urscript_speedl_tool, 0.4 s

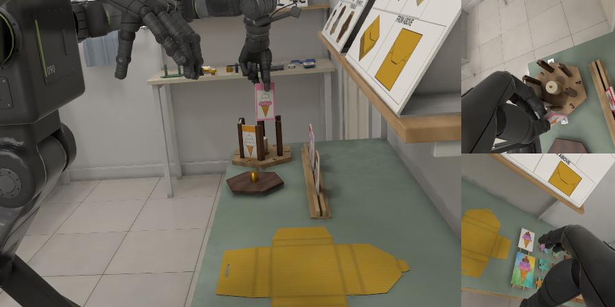R -111 97 699, 0 100 0, 94 0 -33, 96, tips 15 -12 123, 21 106 124, 4 106 125, -13 107 122, -28 104 102. L 70 255 1323, 8 95 -30, 24 -31 -92, 0, tips 15 -35 126, 21 -48 121, 4 -48 118, -9 -38 59, -21 -38 54. Camera 1259, -3 31 95, 100 9 0

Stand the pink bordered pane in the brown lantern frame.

speedl(in_tool([0.001, 0.000, 0.000, 0.00, 0.00, 0.00]), a=5) # right
rq_move(0) # right
set_thumb([0.000, 0.000, 0.000]) # right
set_index([0.000, 0.000, 0.000]) # right
set_middle([0.000, 0.000, 0.000]) # right
set_ring([0.000, 0.000, 0.000]) # right
set_little([0.000, 0.000, 0.000]) # right
speedl(in_tool([0.025, -0.054, -0.013, 0.01, 0.12, -0.34]), a=5) # left
rq_move(255) # left
set_thumb([0.000, 0.000, 0.000]) # left
set_index([0.000, 0.000, 0.000]) # left
set_middle([0.000, 0.000, 0.000]) # left
set_ring([0.000, 0.000, 0.000]) # left
set_little([0.000, 0.000, 0.000]) # left
